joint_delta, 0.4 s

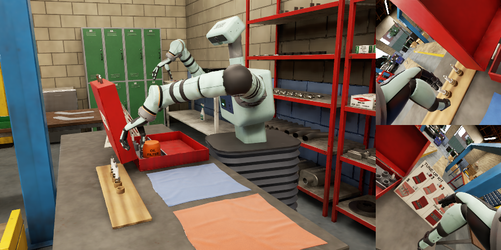R joints 4 86 54 117 -134 129 159, 348 -439 336, 0 0 -100, 100 0 0, 81, tips 13 -10 103, 18 89 104, 3 90 105. L joints 89 85 -83 114 85 -60 69, 531 278 145, -1 -1 -100, -99 12 0, 32, tips 12 -17 105, 17 -61 106, 3 -62 105. Torso joints 230. Base. Camera 518 1314 448, -17 -96 -22, -98 18 -3

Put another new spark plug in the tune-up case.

R499501503499500502499500 L496443480358523554395500t500499500m500499500 T499 B500500500
